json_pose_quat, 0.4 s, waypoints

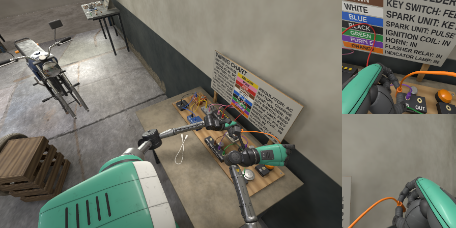R 676 13 363, 85 10 -51, 46 -63 63, 0, tips 16 36 106, 19 56 108, 7 45 63, -10 43 56, -22 42 51. L 700 243 137, 33 -61 -72, -88 -48 0, 2, tips 18 -34 107, 19 -57 108, 7 -45 63, -10 -42 56, -22 -42 51. Base. Camera 167 -188 984, 21 66 -72, 92 -39 -8
{"right": {"position": [0.676, 0.013, 0.363], "rotation": [0.171, 0.773, 0.397, 0.464], "gripper": 0.000, "thumb": [0.016, 0.036, 0.106], "index": [0.019, 0.056, 0.108], "middle": [0.007, 0.045, 0.063], "ring": [-0.010, 0.043, 0.056], "little": [-0.022, 0.042, 0.051]}, "left": {"position": [0.700, 0.243, 0.137], "rotation": [0.191, 0.798, -0.472, 0.323], "gripper": 0.002, "thumb": [0.018, -0.034, 0.107], "index": [0.019, -0.057, 0.108], "middle": [0.007, -0.045, 0.063], "ring": [-0.010, -0.042, 0.056], "little": [-0.022, -0.042, 0.051]}, "base": [0.000, 0.000, 0.000]}

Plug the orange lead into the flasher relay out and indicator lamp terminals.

{"right": {"position": [0.704, 0.049, 0.210], "rotation": [-0.033, 0.862, 0.319, 0.391], "thumb": [0.020, 0.052, 0.097], "index": [0.023, 0.039, 0.094], "ring": [-0.010, 0.044, 0.055], "little": [-0.021, 0.042, 0.051]}, "left": {"position": [0.700, 0.243, 0.136], "gripper": 0.000, "thumb": [0.021, -0.052, 0.096], "index": [0.023, -0.038, 0.094], "middle": [0.007, -0.046, 0.063], "ring": [-0.010, -0.043, 0.056], "little": [-0.021, -0.041, 0.051]}}
